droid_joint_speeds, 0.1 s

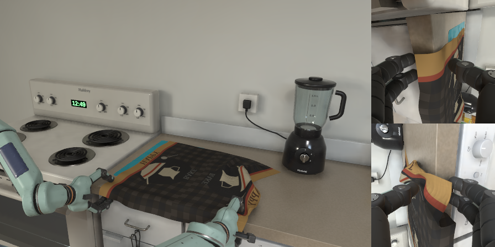R joints 98 62 70 93 4 2 92, 616 -729 8, 92 -8 -39, -39 4 -92, 48, tips 0 -36 176, 15 34 178, -15 35 178. L joints -20 84 40 97 71 -107 157, 621 -253 -3, 92 -9 -39, 39 -4 92, 52, tips 0 37 176, 15 -38 178, -15 -36 178. Torso joints 485. Camera -138 -862 569, 88 35 -32, 38 -93 1

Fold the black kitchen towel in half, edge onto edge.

[0.02, -0.06, 0.01, 0.03, 0.03, 0.01, 0.01, 0.69, 0.000, 0.021, -0.007, 0.000, -0.010, -0.002, 0.000, -0.011, -0.002, -0.01, -0.05, 0.02, 0.05, 0.05, -0.03, 0.01, 0.71, 0.000, 0.000, 0.000, 0.000, 0.000, 0.000, 0.000, 0.000, 0.000, 0.000]
